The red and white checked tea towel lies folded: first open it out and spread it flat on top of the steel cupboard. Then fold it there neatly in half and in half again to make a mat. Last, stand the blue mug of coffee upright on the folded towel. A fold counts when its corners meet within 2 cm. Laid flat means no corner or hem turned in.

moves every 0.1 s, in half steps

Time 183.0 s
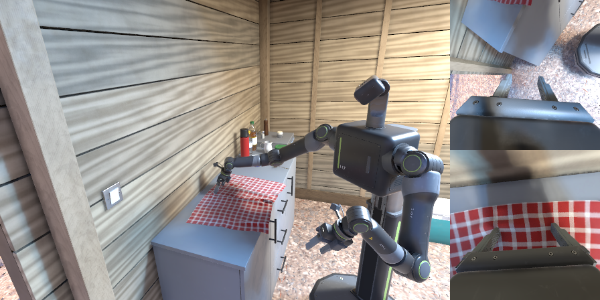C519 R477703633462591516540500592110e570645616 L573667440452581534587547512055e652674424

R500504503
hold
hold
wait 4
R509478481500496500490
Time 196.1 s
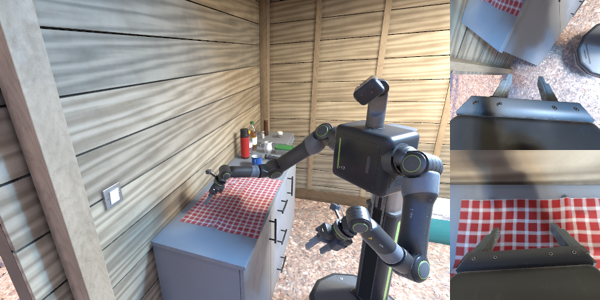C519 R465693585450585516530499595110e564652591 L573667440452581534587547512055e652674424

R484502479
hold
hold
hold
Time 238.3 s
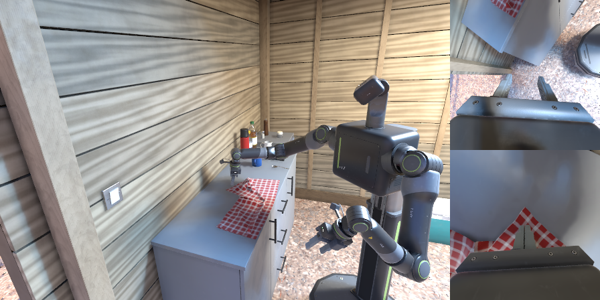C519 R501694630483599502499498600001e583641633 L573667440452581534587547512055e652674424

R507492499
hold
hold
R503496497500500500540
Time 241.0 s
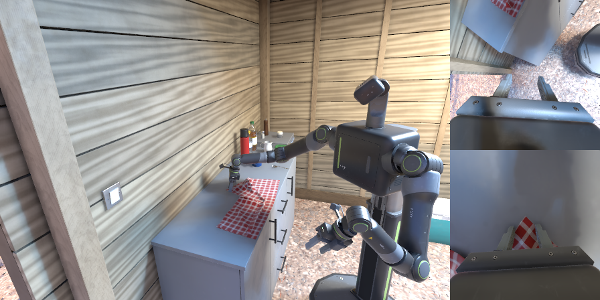C519 R496704629476597501502500600044e583646629 L573667440452581534587547512055e652674424

hold
hold
R503502500500500500490
R503502500500500500490
R503502500500500500490
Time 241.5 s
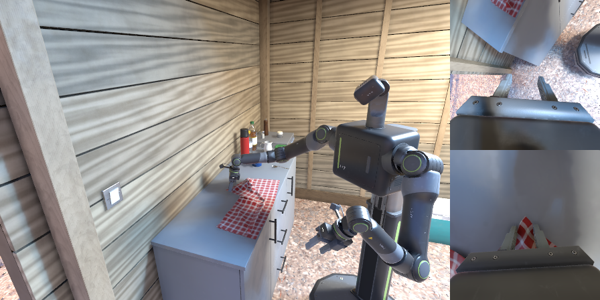C519 R496704629475597501502500600034e583646629 L573667440452581534587547512055e652674424

hold
hold
R504502499500500500490
R504502499500500500490
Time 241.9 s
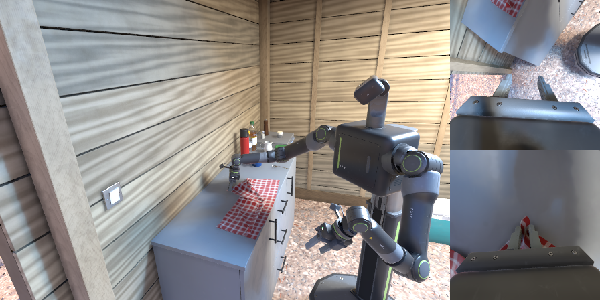C519 R496704629475597501502500600015e583646629 L573667440452581534587547512055e652674424

R503502500500500500492
R503502500499500499492
hold
R504502499500500500495
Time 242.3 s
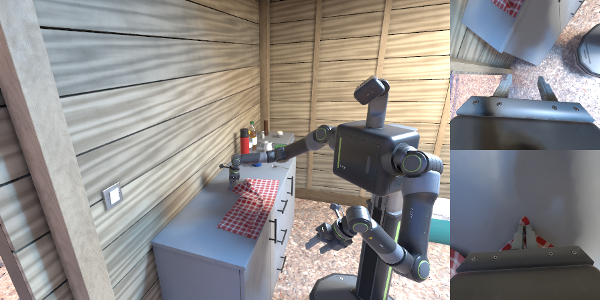C519 R496704629476597500502501600002e583645629 L573667440452581534587547512055e652674424

hold
hold
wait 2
R508484500503500500500
R513464502507500502500
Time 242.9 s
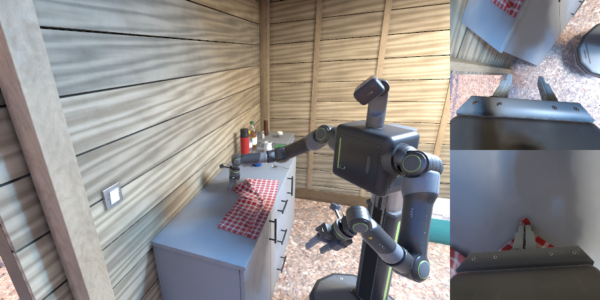C519 R497703629476597501502500600002e584645630 L573667440452581534587547512055e652674424

R524446505515502508500
R536440508522504512500
R548434508528506516500
R552428510532506517500
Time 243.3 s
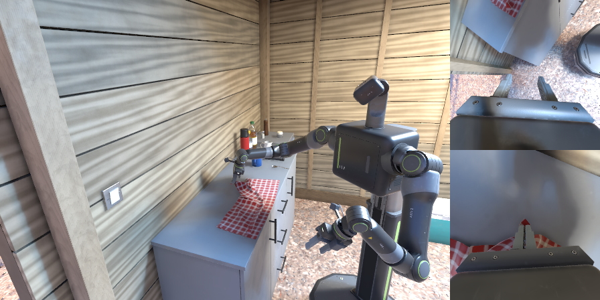C519 R504690631467593517506484599002e593640640 L573667440452581534587547512055e652674424

R557430513532506517500
R563436516529508517500
R571444519529508517500
R578452521526506517500
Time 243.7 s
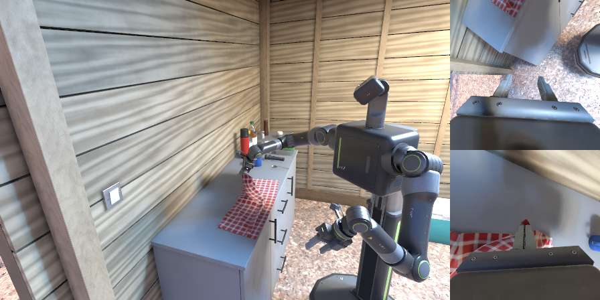C519 R517676634457581540514463592002e604627651 L573667440452581534587547512055e652674424

R584466524522506518500
R586478527519506518500
R586488527515504519500
R586498527509500519500
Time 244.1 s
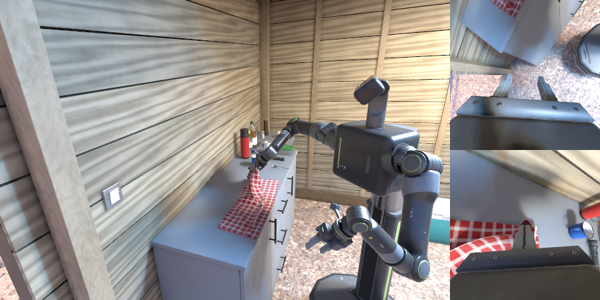C519 R536671640447567552524453585002e612604658 L573667440452581534587547512055e652674424

R585510526505498520500
R584520521500498521500
R578530521497496524500
R574536522494494527500
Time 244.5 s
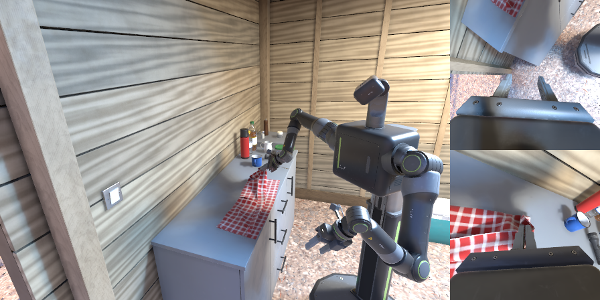C519 R553676644435557551529457585002e621595660 L573667440452581534587547512055e652674424

R570544521493492531500
R563550516493490534500
R556552511491488532500
R548552508493488528500
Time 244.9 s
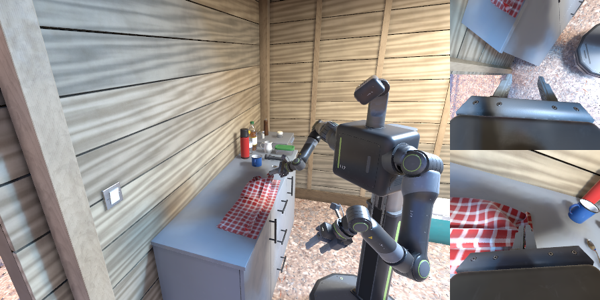C519 R567687649420543542531470590002e656616657 L573667440452581534587547512055e651674424

R541548506495490521500
R531540504496494514500
R517522504498496507500
R506506500
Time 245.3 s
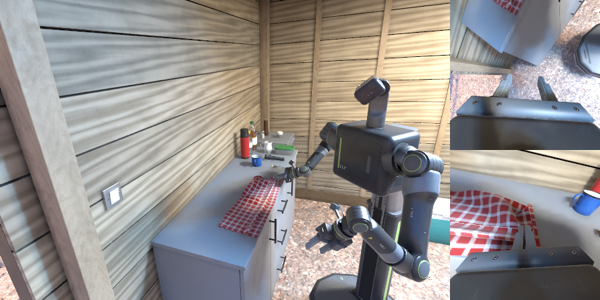C519 R574696650413534537530476592002e671627649 L573667440452581534587547512055e651674425

hold
hold
hold
hold
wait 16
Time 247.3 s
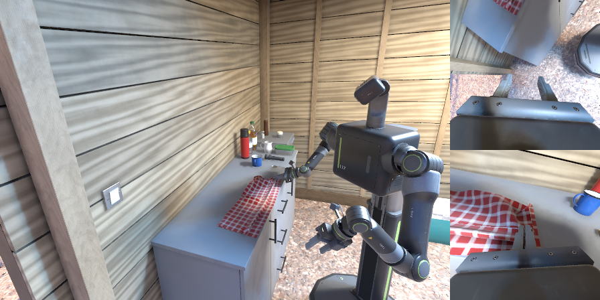C519 R574696650413534537530476592002e671627649 L573667440452581534587547512055e651674425

R511490498501498507500
R521482497501498516500
R530484497500496524500
R531492496503494530500
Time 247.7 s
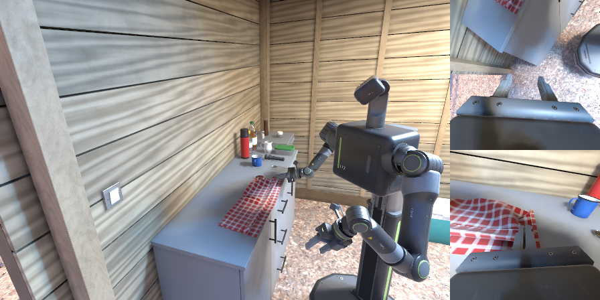C519 R577693649410524535530479593002e676628646 L573667440452581534587547512055e651674425

R529504496503494530500
R521516497502494526500
R517520498502496520500
R513516496501498513500
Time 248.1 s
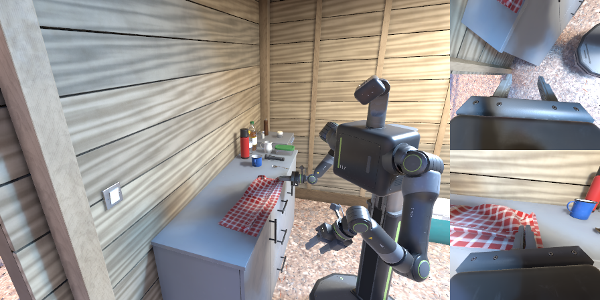C519 R582697649405504532530483594002e681638638 L573667440452581534587547512055e651674424

R509508498
R506502500501500501500
hold
hold
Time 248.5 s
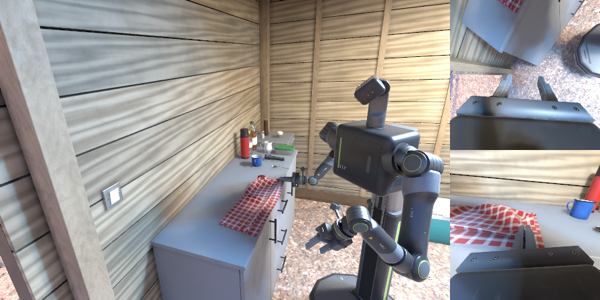C519 R583698649405503531530483594002e682640636 L573667440452581534587547512055e651674425

R500498500
hold
R501498499500500500538
hold
hold
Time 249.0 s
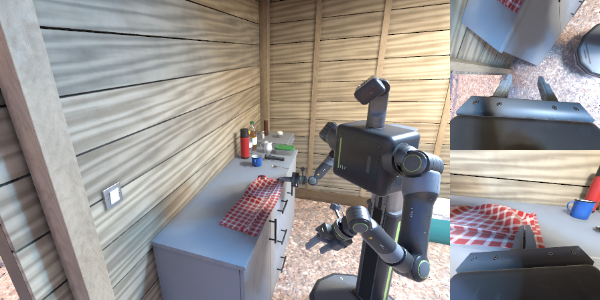C519 R583698648405503531530483594002e682640636 L573667440452581534587547512055e651674425

hold
hold
hold
hold
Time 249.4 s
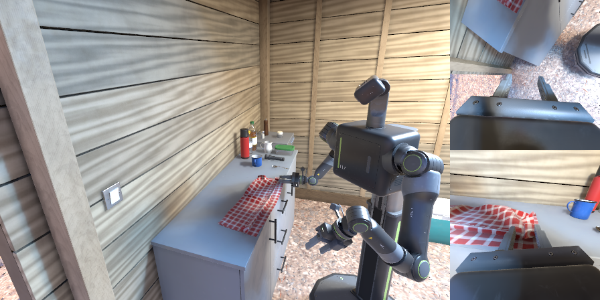C519 R583698648405503531530483594040e682640636 L573667440452581534587547512055e651674425

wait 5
R509496498501500499500
R522492494502504493500
R532490493503508489500
R534488490505508488500
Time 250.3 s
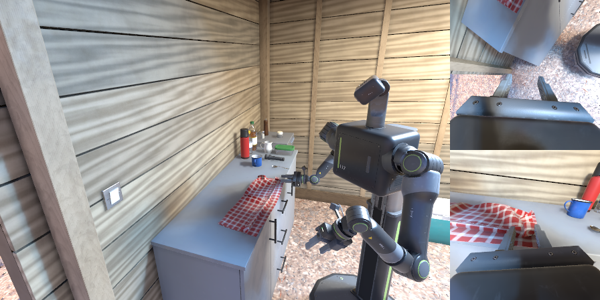C519 R587696648406507534532480592040e685637635 L573667440452581534587547512055e651674425

R527490491505506490500
R514494495
R504498499
hold
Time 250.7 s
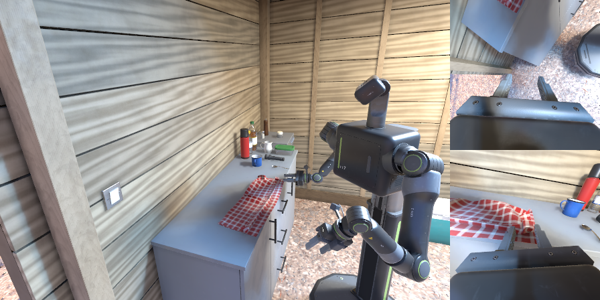C519 R590695646408511537534476591040e688634635 L573667440452581534587547512055e651674425

hold
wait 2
R501500501
hold
hold
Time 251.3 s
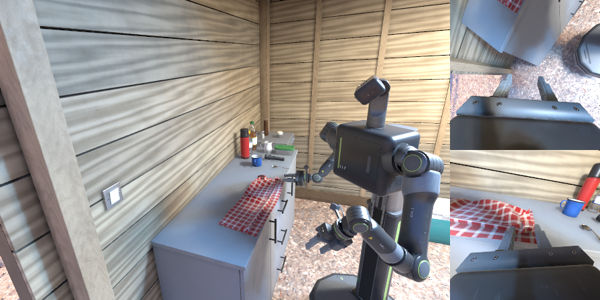C519 R590695647408511537534477591040e688634635 L573667440452581534587547512055e651674425

R503498500
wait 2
R503490500e500492500 L503490500e500492500
R503476500e500476500 L503476500e500476500
R503460500e500462500 L501460499e500462500
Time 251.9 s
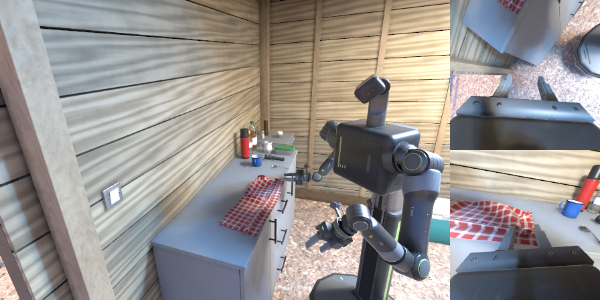C519 R590693647408510537534477591040e688632635 L573664440452581534587547512055e651671424

R503450500e500452503 L504450499e497454497
R503446500e500448506 L504446499e495454494
R501454499e500456503 L501454499e496458498
R501458499e500460500 L501458499e499460501
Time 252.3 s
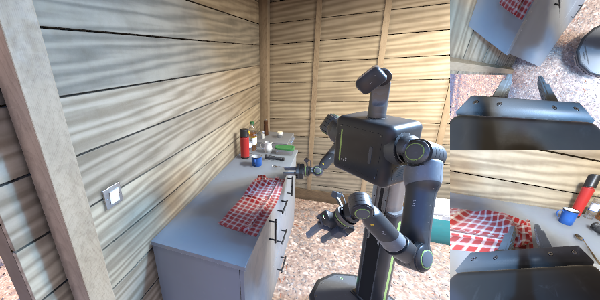C519 R590682647408511537534476591040e688621636 L573653440452581534587547512055e650661423

R501460499e500460500 L503460500e501460501
R503460500e500460500 L503460500e501462501
R503466500e499468496 L503466500e505466506
R503480500e499480493 L503480500e508476509
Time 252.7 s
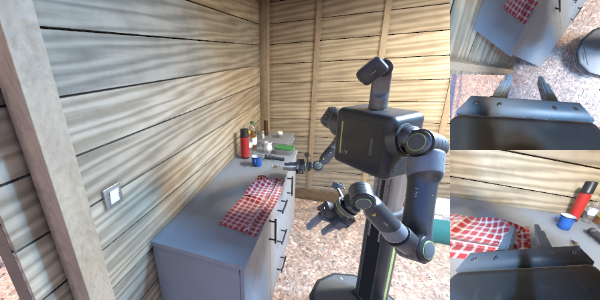C519 R590673647408511537534477591040e688612635 L573645440452581534587547512055e651652424

hold
L503500500
hold
hold
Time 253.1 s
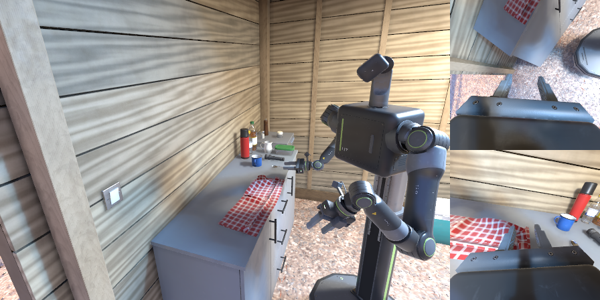C519 R590673647408511537534477591040e688612635 L573645440452581534587547512055e651651425

hold
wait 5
R503504500
R501524499503504492500
R501544499507508481500
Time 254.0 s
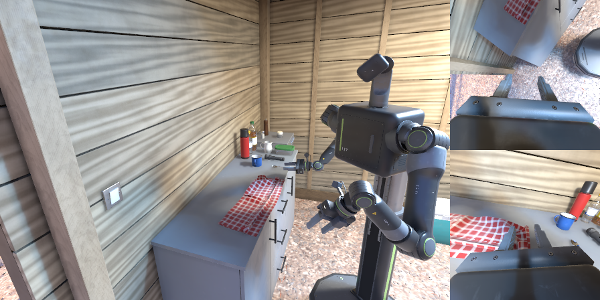C519 R590675647408513538534475590040e688613634 L573645440452581534587547512055e651651425

R500546500510512467500
R500540500515514454500
R500534497517514447500
R503536497518512446500
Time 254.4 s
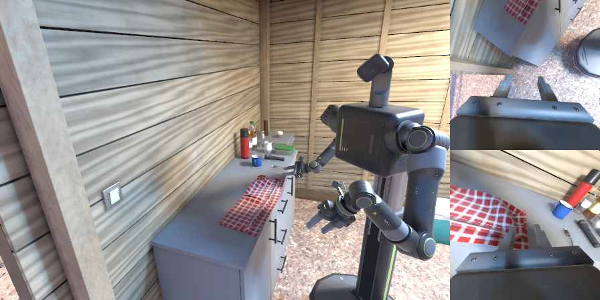C519 R589685647421535550532455583040e686617633 L573645440452581534587547512055e651651425

R503538497520508444500
R500534500518506443500
R495510507516502443500
R490486509514498444500
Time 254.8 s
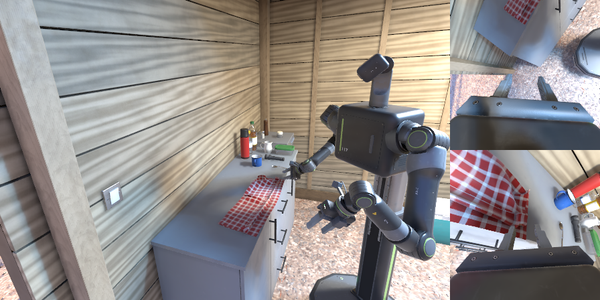C519 R589691647443557559511434574040e677620637 L573645440452581534587547512055e651651425

R481474512510492442500
R471472513504486442500
R460476512499480445500
R453484513490478447500
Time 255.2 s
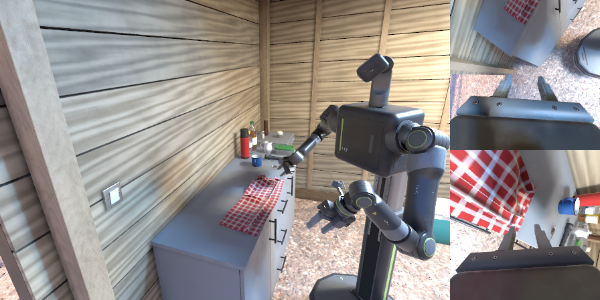C519 R583686649463573558479433571040e655609653 L573645440452581534587547512055e651651425

R451490515481474452500
R450494513475470458500
R451496512469470460500
R450496510464472466500
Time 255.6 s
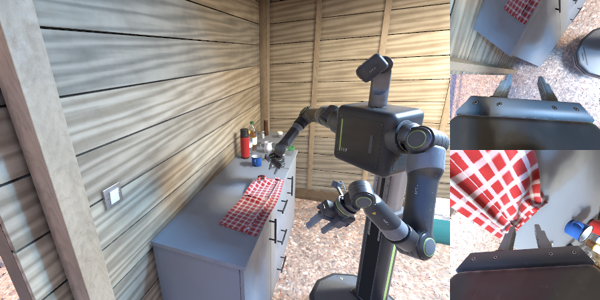C519 R572685652482590540443457570040e629589661 L573645440452581534587547512055e652651424

R447496510459474472500
R447498510457474477500
R450498510464480484500
R459500505475488490500
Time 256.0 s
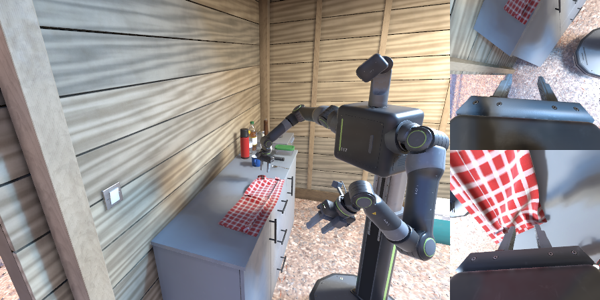C519 R559685655496600509424492564040e619588659 L573645440452581534587547512055e652651424

R479500500488494495500
R497498497496498498500
hold
hold
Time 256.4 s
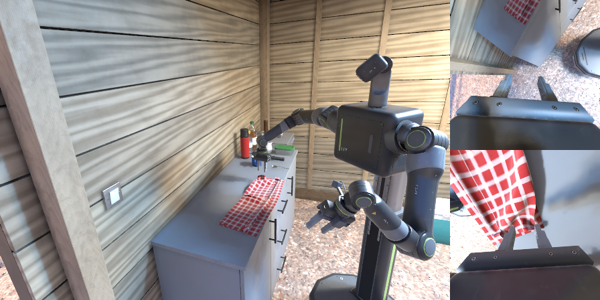C519 R554685656500600500421500562040e618592658 L573645440452581534587547512055e652651424

hold
hold
R490510528500490500518
R477522555500478500500
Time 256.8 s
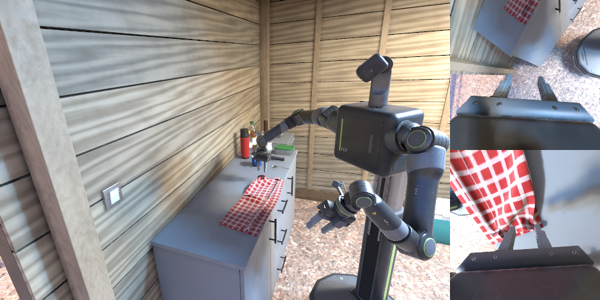C519 R553686659500600500419500559040e618595658 L573645440452581534587547512055e652651424

R477534555500474500500
R484544542501476501500
R493548522501484501500
R500544506
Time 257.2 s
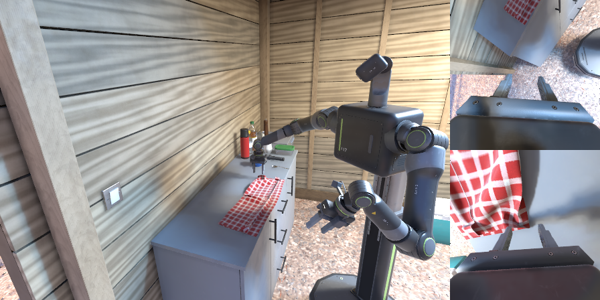C519 R549695668500600499411500545058e614609653 L573645440452581534587547512055e652651424

R503538500
R501530499
R501514499500498500500
hold
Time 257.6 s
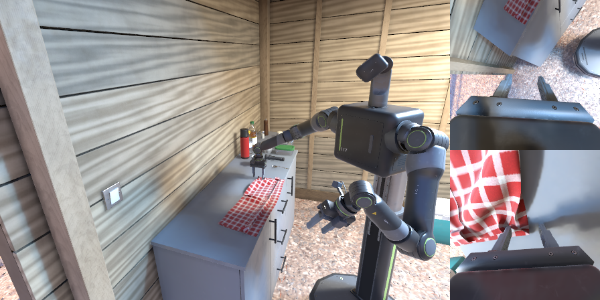C519 R549702668500600499410500545058e613615649 L573645440452581534587547512055e652651424

R503498500
hold
R503498497501500501460
R501496499501500501460
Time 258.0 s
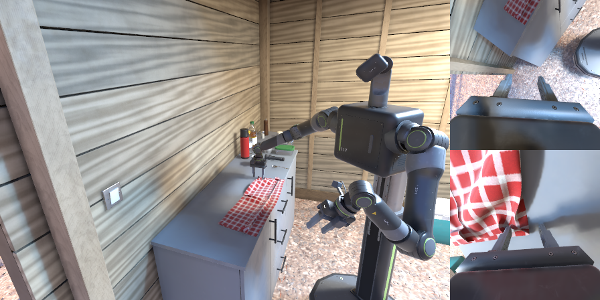C519 R549702668500600500410500544058e613615650 L573645440452581534587547512055e652651424

R503496500500500500460
hold
hold
R501498499500500500460
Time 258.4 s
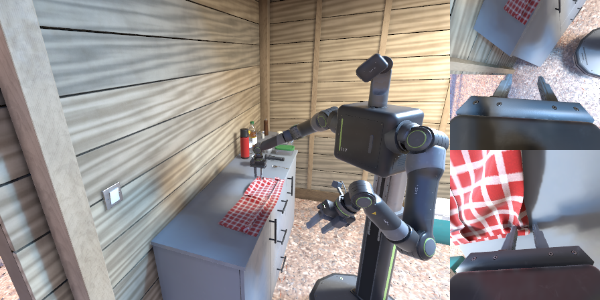C519 R549702668500600500410500544025e613615650 L573645440452581534587547512055e652651424

R501498499500500500467
hold
R504498499
hold
hold
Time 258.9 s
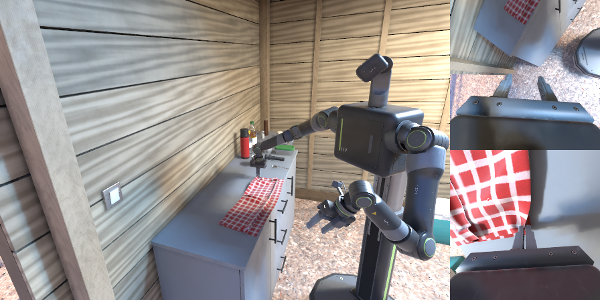C519 R549702668500600500410500544003e613615650 L573645440452581534587547512055e652651424

hold
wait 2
R494498511510502505500
R486498523521502508500
R484498528521500508500
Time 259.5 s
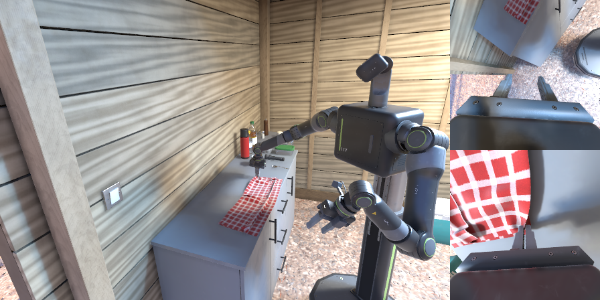C519 R547702671496600509411493544003e613615649 L573645440452581534587547512055e652651424

R481498530515498508500
R480498534511500506500
R480496534505500506500
R481496533501500507500
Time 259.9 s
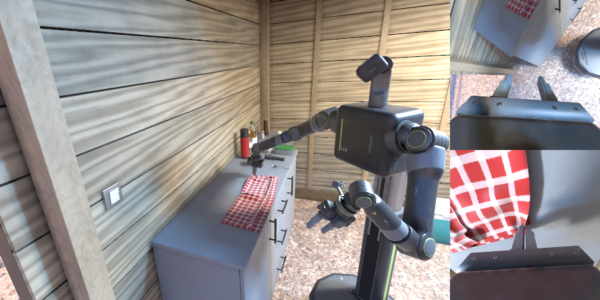C519 R542702679492599515411486543003e610617648 L573645440452581534587547512055e652651424

R481496530500500508500
R485498525498498510500
R489498521497498508500
R494496511
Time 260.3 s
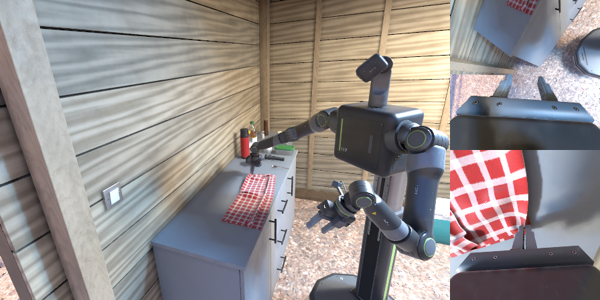C519 R539702685486598512411482543003e605617646 L573645440452581534587547512055e652651424

R500496503500500503500
R503498500
hold
hold
hold
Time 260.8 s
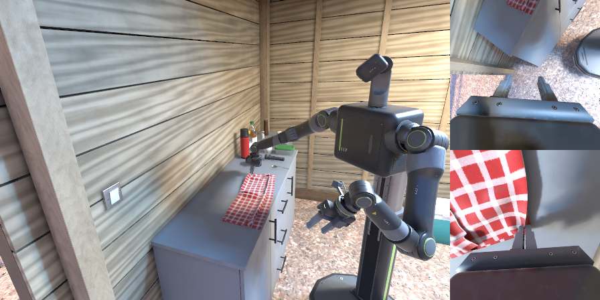C519 R538702685486598512411482543003e605617646 L573645440452581534587547512055e652651424

R501498499500500500540
R501498499500500500540
R503496497501500501540
R504496499501502501540
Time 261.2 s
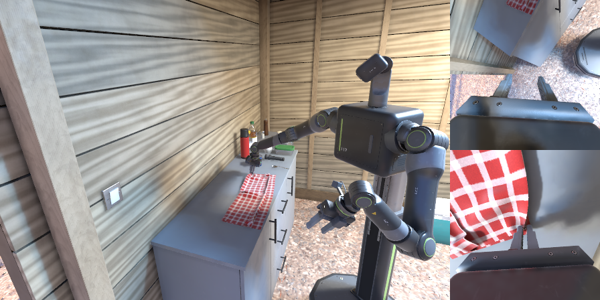C519 R538702685485598513412481543008e605617646 L573645440452581534587547512055e652651424

R503498500500500500537
R501498499500500500500
hold
hold
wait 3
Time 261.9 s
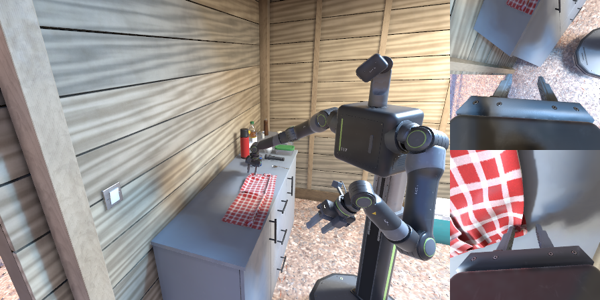C519 R538702685485598513412481543045e605617646 L573645440452581534587547512055e652651424

hold
R502480493
R499450484
R495436462497510500500
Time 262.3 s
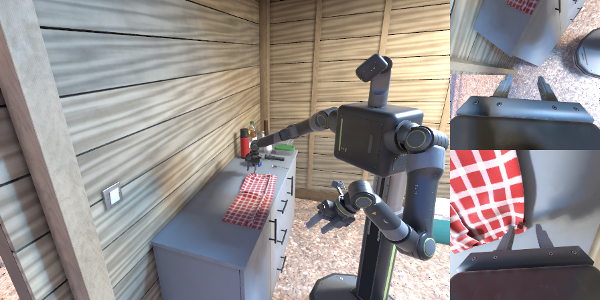C519 R538695682486598513412481544045e608614649 L573645440452581534587547512055e652651424

R488442430492528500500
R482462411489542499500
R479482411489552499500
R479494417489556499500
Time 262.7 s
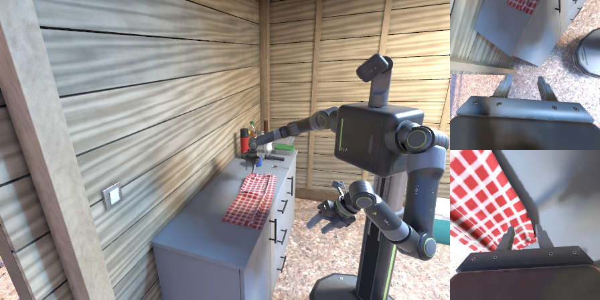C519 R533689664490599510432486572045e608609651 L573645440452581534587547512055e652651424

R481498423489556499500
R485500427490556501500
R487500429490558501500
R487498429492558500500
